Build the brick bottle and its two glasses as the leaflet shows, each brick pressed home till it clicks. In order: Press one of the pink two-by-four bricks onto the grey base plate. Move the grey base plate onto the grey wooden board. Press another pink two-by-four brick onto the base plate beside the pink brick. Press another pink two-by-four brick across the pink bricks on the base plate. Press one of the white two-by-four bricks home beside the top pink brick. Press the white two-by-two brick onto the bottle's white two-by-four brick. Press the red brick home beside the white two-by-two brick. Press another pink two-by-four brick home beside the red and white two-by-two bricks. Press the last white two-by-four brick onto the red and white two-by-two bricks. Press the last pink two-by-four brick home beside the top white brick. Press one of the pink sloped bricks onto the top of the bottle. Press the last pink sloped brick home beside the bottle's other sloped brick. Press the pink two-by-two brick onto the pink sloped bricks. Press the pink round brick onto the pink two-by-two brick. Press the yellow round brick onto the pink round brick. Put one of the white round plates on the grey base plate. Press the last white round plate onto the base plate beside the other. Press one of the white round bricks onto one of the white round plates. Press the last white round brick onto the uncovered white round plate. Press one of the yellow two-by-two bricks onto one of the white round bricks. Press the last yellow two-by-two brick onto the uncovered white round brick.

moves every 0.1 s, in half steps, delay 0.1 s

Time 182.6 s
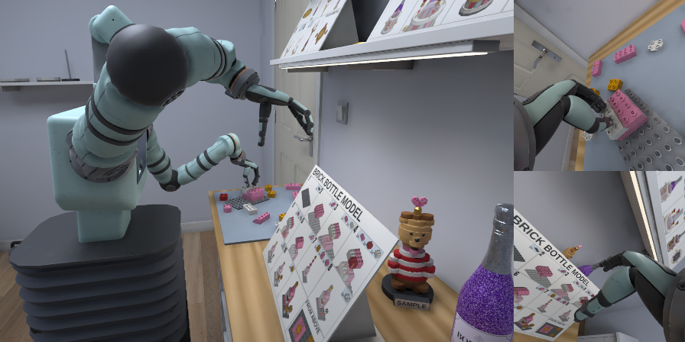C517 R510532414521595476597476492081t513490603i518589604m503589605e464499353 L491609565500600499423499437019t512477604i517445605m503444605e409602560

L498506501
L498508501
L500512500
L500518500i501498501
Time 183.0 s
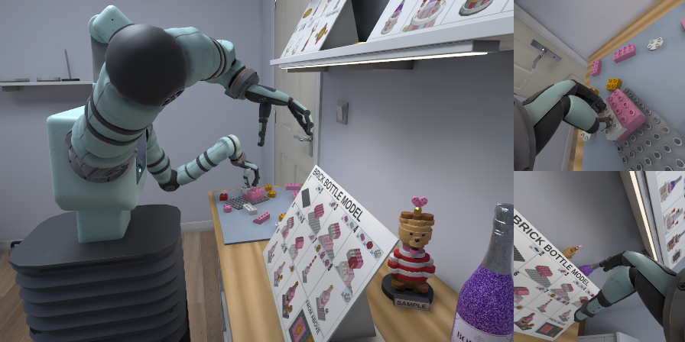C517 R510532414521595476597476492081t513490603i518589604m503589605e464499353 L491611565500600500423500436017t512476604i517446605m504446604e408602561

L498522501
L498524501t501502501i501497501m500497502
L498526501
L498526501m500496502
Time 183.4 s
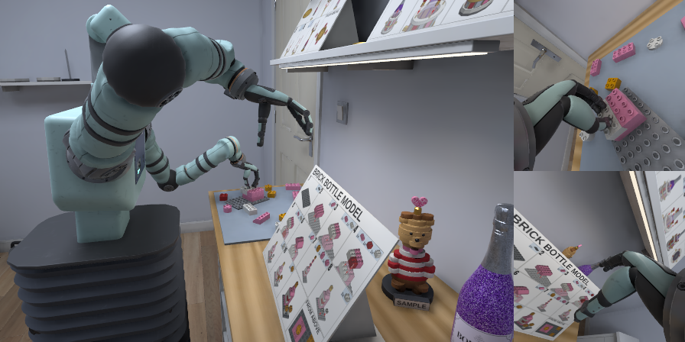C517 R510532413521595476597476492081t513490603i518589604m503589605e464499353 L491612565501600500423501436016t512475604i518446605m504446604e407603561

Lt501503501i500496501m500496502
L501526502
Lt502504501i500496500m500496502
Lt502505501i500495500m500495502
Lt502505502i500495501
hold
L501520502498500501500t502506502i500495502m500495503
L499510503m500495503
L499498504t503508502
